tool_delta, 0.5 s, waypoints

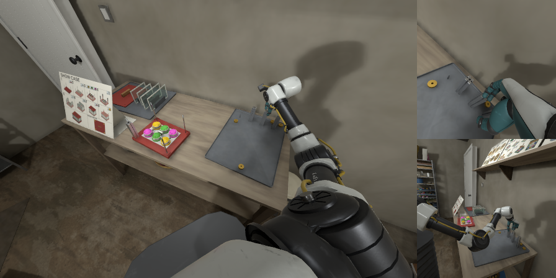R 339 483 632, -1 100 0, 25 1 97, 42, tips 15 19 124, 24 76 126, 6 76 125, -10 41 65, -22 39 59. Base. Camera 637, 1 76 65, 100 -1 0

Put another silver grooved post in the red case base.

R425529503499499526499t500500500i500500500m500500500r500500500l500500500 B500500500
